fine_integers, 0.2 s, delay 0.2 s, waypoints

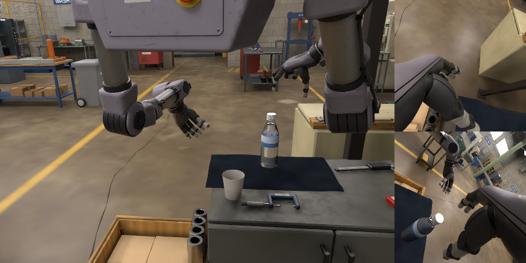R 528 -117 294, 27 14 -95, 10 98 17, 85, tips 15 -2 125, 25 98 125, 5 97 125, -11 40 66, -27 38 59. L 543 210 116, 19 -76 -62, -70 -55 46, 96, tips 15 13 123, 26 -105 124, 5 -106 125, -16 -106 122, -40 -102 103. Base. Camera -510 -259 515, 85 40 -34, 42 -91 -3
52813,-11683,29413,1807,28663,2270,8518,1501,-248,12467,2520,9805,12510,500,9735,12516,-1131,4018,6628,-2703,3752,5890,54262,21037,11581,21786,-8007,6298,9600,1504,1269,12285,2592,-10546,12442,500,-10623,12529,-1612,-10635,12168,-3973,-10203,10318,0,0,0

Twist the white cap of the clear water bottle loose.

51987,-10679,28856,3649,28825,2352,7436,1523,233,12502,2476,9333,12651,500,9233,12532,-1133,3973,6583,-2702,3751,5858,56403,13728,11463,17989,-11882,6764,9600,1510,1227,12300,2592,-10540,12445,500,-10616,12531,-1612,-10634,12168,-3972,-10201,10319,10,-6,3
